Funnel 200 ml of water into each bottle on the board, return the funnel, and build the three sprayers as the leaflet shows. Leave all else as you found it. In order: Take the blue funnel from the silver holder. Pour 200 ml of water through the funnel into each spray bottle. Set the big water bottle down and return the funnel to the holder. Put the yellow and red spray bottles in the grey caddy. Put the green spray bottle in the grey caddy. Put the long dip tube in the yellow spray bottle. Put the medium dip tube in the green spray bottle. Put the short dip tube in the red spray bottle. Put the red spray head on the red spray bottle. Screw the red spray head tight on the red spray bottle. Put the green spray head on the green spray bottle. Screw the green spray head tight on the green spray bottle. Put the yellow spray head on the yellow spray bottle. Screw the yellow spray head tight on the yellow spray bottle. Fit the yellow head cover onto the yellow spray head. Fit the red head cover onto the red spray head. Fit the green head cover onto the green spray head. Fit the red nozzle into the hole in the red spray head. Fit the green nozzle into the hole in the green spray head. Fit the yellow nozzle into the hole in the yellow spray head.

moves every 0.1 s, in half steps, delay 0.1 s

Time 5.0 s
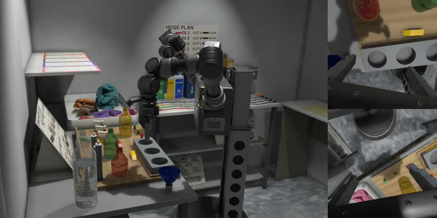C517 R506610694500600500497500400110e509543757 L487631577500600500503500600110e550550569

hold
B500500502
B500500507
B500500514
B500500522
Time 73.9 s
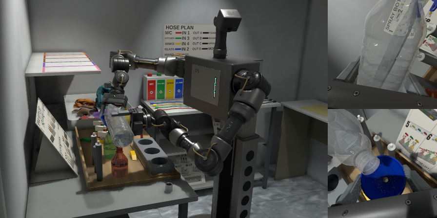C517 R441625600483576437403500525083e438569703 L449615560406500466494598517079e551648545

R503498501
hold
hold
hold
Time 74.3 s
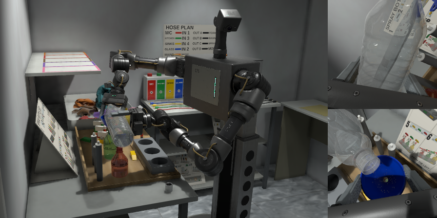C517 R441625600483576437403500525083e438569703 L449615560406500466494598517079e551648545

hold
hold
L502494499496500499500
L502492499493500498500
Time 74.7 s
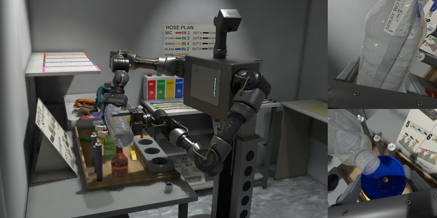C517 R441625600483576437403500525083e438569703 L449615560406500466494598517079e551648545

L502490499493500498500
L504490499492500496500
L504490499492500496500
L502488499490500497500e492492490
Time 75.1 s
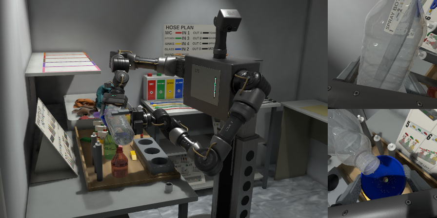C517 R441625600483576437403500525083e438569703 L450614560406501466497599512079e551648544

L502488499491500499500e492492490
L502490499491500499500
L501492497492500496500
L502490499492500496500
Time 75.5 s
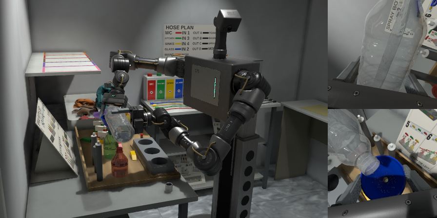C517 R441625600483576437403500525083e438569703 L450612559406500466498600506079e549646543

L502490499493500498500
hold
L502494499
L502494499498500501500
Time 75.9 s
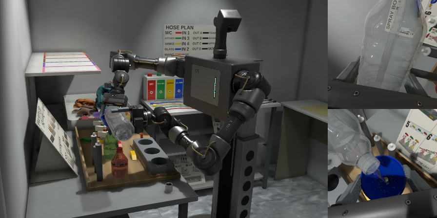C517 R441625600483576437403500525083e438569703 L450612559406500466499600503079e549646542

hold
hold
hold
L503496501497500499500
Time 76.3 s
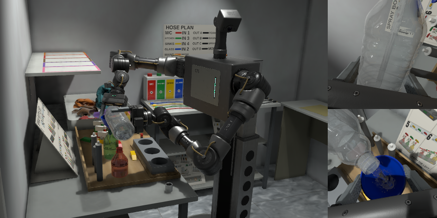C517 R441625600483576437403500525083e438569703 L450611559406500466499600503079e549646542

hold
L501494502
hold
L500496500
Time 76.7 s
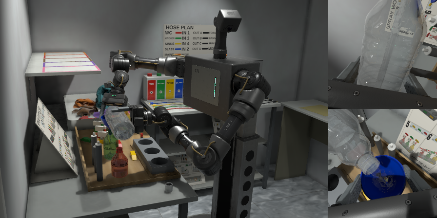C517 R441625600483576437403500525083e438569703 L450611559406500466500600502079e549646542

hold
hold
L503496501
hold
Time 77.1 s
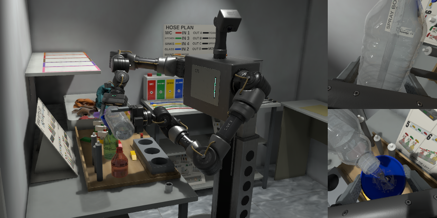C517 R441625600483576437403500525083e438569703 L450611559406500466500600502079e549646542

L503496501498500501500
hold
hold
hold
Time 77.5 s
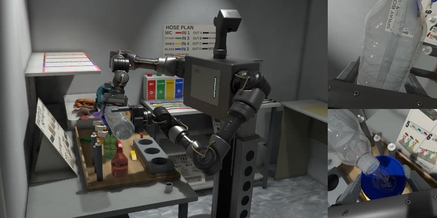C517 R441625600483576437403500525083e438569703 L450611559406500466500600501079e549646542

hold
L500494500497500499500
R502500499500500500497
hold
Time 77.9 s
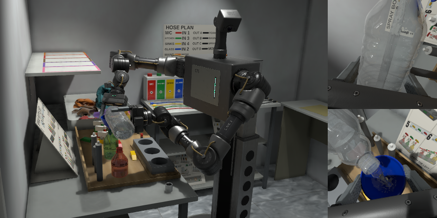C517 R441625600483576437403500525083e438569703 L450611559406500466500600500079e549645542

L503496501
R501498502
hold
hold
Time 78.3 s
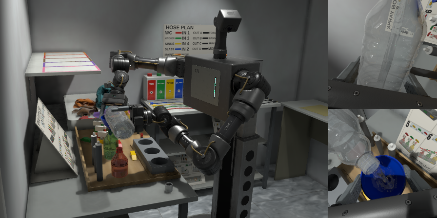C517 R441625600483576438403500525083e438569703 L450611559406500466500600500079e549645542

hold
hold
L502496499
L502496499498500501500
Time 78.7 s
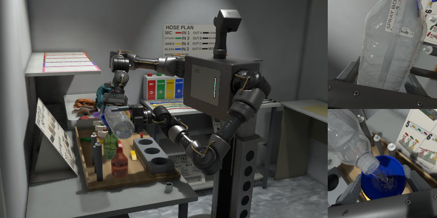C517 R441625600483576438403500525083e438569703 L450611559406500466500600500079e549645542

hold
hold
hold
hold
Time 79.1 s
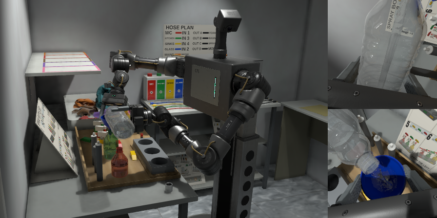C517 R441625600483576438403500525083e438569703 L450611559406500466500600500079e549645542

hold
hold
hold
hold
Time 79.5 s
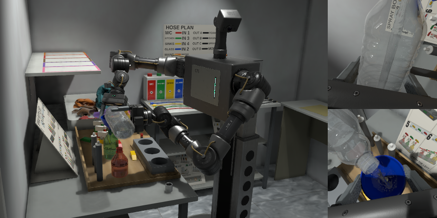C517 R441625600483576438403500525083e438569703 L450611559406500466500600500079e549645542

hold
hold
hold
hold
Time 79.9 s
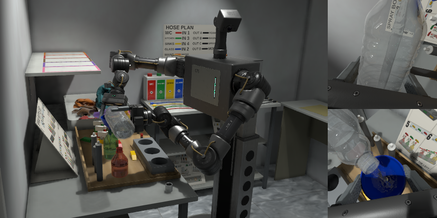C517 R441625600483576438403500525083e438569703 L450611559406500466500600500079e549645542

hold
hold
hold
hold
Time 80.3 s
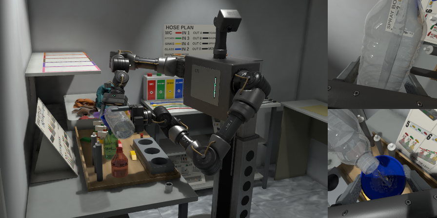C517 R441625600483576438403500525083e438569703 L450611559406500466500600500079e549645542

R503498501500500500497
hold
hold
hold
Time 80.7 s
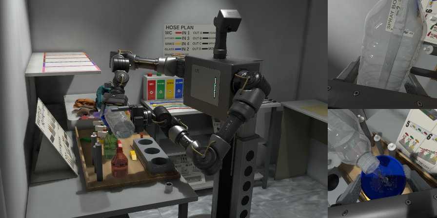C517 R441625600483576438403500525083e438569703 L450610559406500466500600500079e549645542

hold
hold
hold
hold
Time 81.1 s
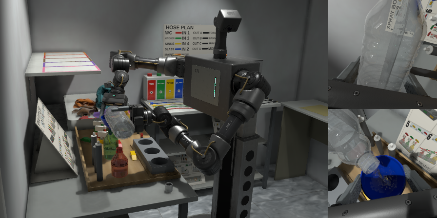C517 R441625600483576438403500525083e438569703 L450610559406500466500600500079e549645542

hold
hold
hold
hold
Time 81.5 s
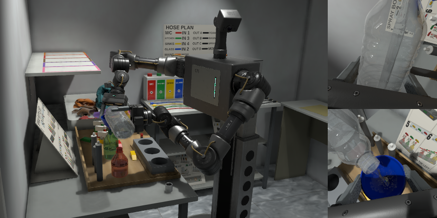C517 R441625600483576438403500525083e438569703 L450610559406500466500600500079e549645542

hold
hold
hold
hold
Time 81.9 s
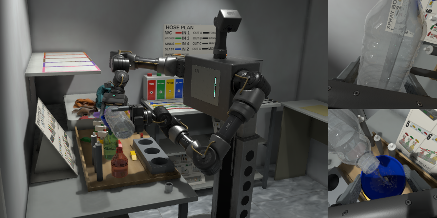C517 R441625600483576438403500525083e438569703 L450610559406500466500600500079e549645542

hold
hold
hold
hold
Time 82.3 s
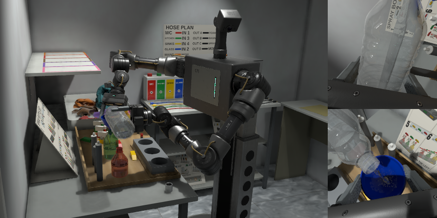C517 R441625600483576438403500525083e438569703 L450610559406500466500600500079e549645542

hold
hold
hold
hold
